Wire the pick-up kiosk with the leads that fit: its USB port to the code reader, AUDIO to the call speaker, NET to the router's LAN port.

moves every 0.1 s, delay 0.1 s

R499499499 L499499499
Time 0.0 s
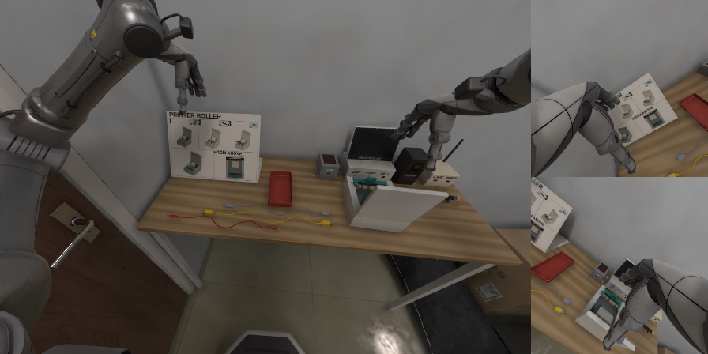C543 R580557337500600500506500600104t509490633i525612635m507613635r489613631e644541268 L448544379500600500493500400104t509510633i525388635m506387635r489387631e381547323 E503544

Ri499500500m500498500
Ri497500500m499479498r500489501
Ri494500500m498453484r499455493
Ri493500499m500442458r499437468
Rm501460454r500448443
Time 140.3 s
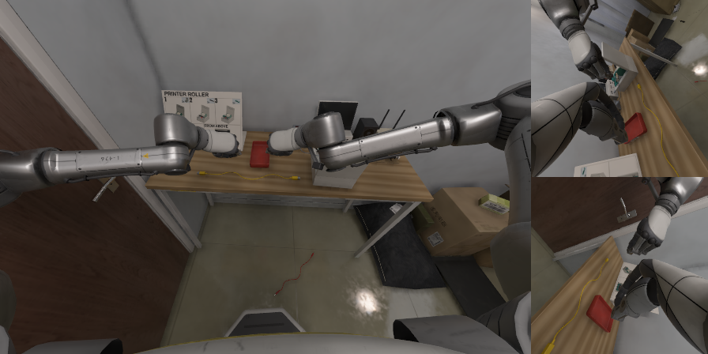C547 R509606379503583556401497510000t519546621i520557623m507549567r489547561e611536320 L464606375495584554401503486000t519455622i520444623m507451568r489454560e365556303 E497548

Rt501511495 Lt501488495 B469493500
Rt501511495 Lt501488495 B456490500
Rt501511495 Lt501488495 B451489499
Rt501511495 Lt501488494 B452490499
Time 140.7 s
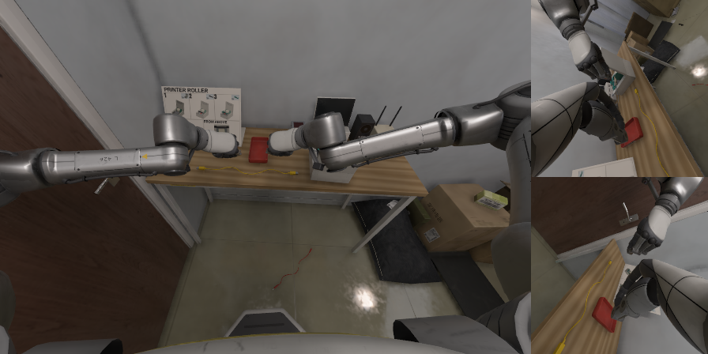C547 R509606377503583556401497510000t519546621i520557623m507549567r489547561e612536316 L464606374495584554401504486000t519455622i520444623m507451568r489454560e366556299 E497548

Rt501511495 Lt501488494 B462491500
Rt501511495 Lt501488495 B477495500
Rt501511496 Lt501488495
Rt501511496 Lt501488495
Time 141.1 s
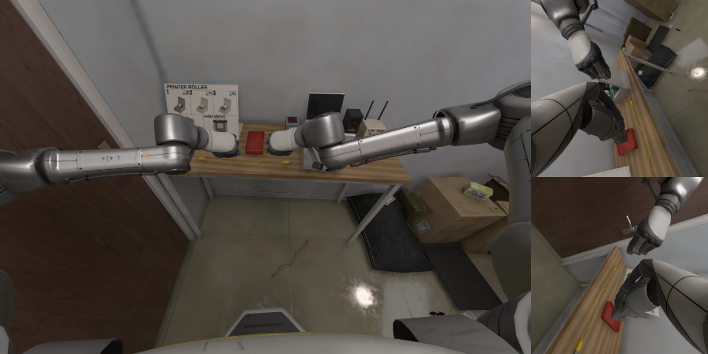C547 R508605380503582557401497510000t519546621i520557623m507549567r489547561e609537323 L463605377495584555401503486000t519454622i520444623m507451568r489454560e365557307 E497548

Rt501511495 Lt501488495
Rt501511495 Lt501488495
Rt501511495 Lt501488495
Rt501511495 L501497495500500500500t501488495
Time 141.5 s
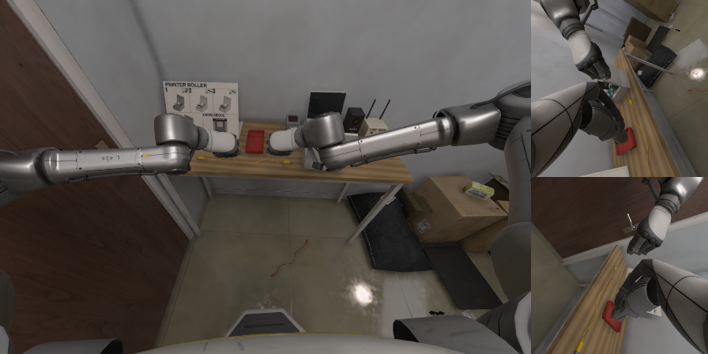C547 R509606378503583556401497510000t519546621i520557623m507549567r489547561e611536319 L464606375495584554401503486000t519455622i520444623m507451568r489454560e365556303 E497548

Rt501511495 Lt501488495
Rt501511495 Lt501488495
Rt501511495 Lt501488495
Rt501511495 Lt501488495
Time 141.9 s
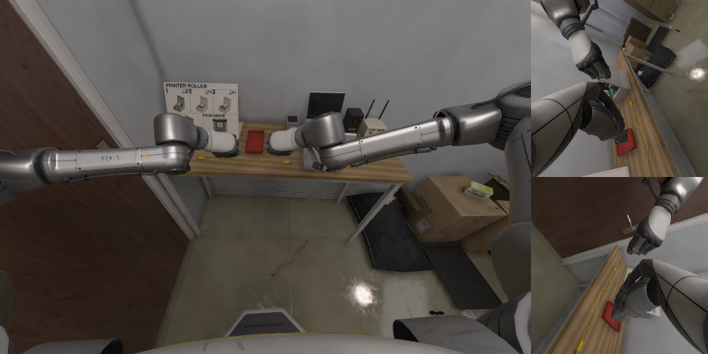C547 R509606379503583556401497510000t519546621i520557623m507549567r489547561e610536320 L464606375495584554401503486000t519455622i520444623m507451568r489454560e365556304 E497548

Rt501511495 Lt501488495
R500500498t501511495 L500500498t501488495
R500505499t501511495e498506501 L500505499t501488495e501505501
R500510499t501511495e498511501 L500510499t501488495e502511502
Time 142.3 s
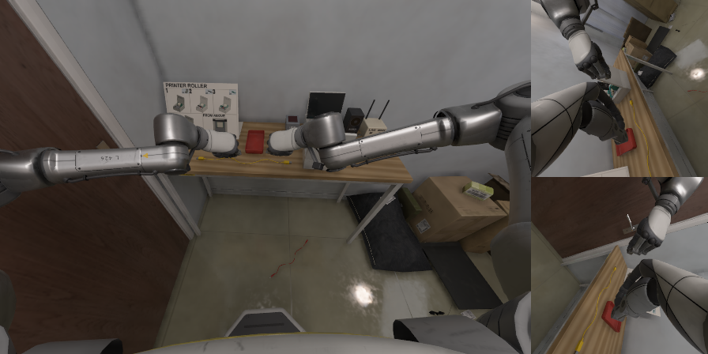C547 R509606379503583556401497510000t519546621i520557623m507549567r489547561e610537321 L463606375495584554401503486000t519455622i520444623m507451568r489454560e365557304 E497548

R501513499t501511495e499514501 L500513499t501488495e501515502
R500516499t501511495e499517501 L500516499t501488495e501518501
R500520499t501511495e498522501 L501520499t501488495e502521502
R500524499t501511495e499525501 L501524499t501488495e502524502
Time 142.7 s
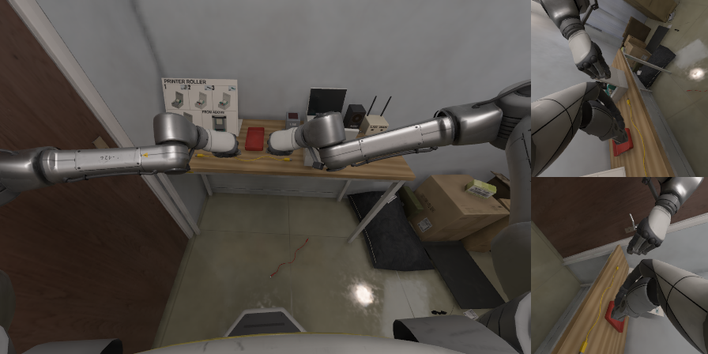C547 R509606379503583556401497510000t519546621i520557623m507549567r489547561e610538320 L463606375495584554401503486000t519455622i520444623m507451568r489454560e365557304 E497548

R500527499t501511495e499528501 L500527499t501488494e502527501
R500527499t501511495e499528502 L500527499t501488494e501527501
R500525499t501511495e499526501 L500525499t501488495e501526501
R501522499t501511495e499523501 L500522498t501488495e501524501
